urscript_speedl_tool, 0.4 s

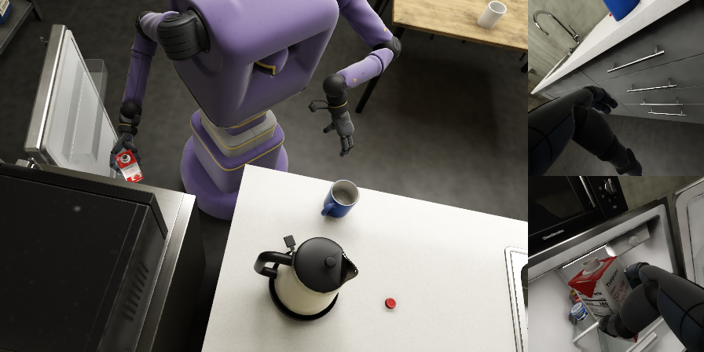R -343 1189 631, 52 43 -74, -82 0 -58, 49, tips 17 12 106, 26 77 107, 7 77 107. L 348 1080 707, 0 100 0, -57 0 82, 83, tips 17 11 104, 26 -92 107, 7 -92 107. Camera 1919, 9 88 46, 100 -10 0

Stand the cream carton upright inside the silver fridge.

speedl(in_tool([-0.080, 0.001, 0.039, 0.00, 0.00, 0.00]), a=5) # right
rq_move(148) # right
set_thumb([0.000, 0.000, 0.000]) # right
set_index([0.000, 0.000, 0.000]) # right
set_middle([0.000, 0.000, 0.000]) # right
speedl(in_tool([0.001, 0.000, 0.089, 0.00, 0.00, 0.00]), a=5) # left
rq_move(0) # left
set_thumb([0.000, 0.000, 0.000]) # left
set_index([0.000, 0.000, 0.000]) # left
set_middle([0.000, 0.000, 0.000]) # left
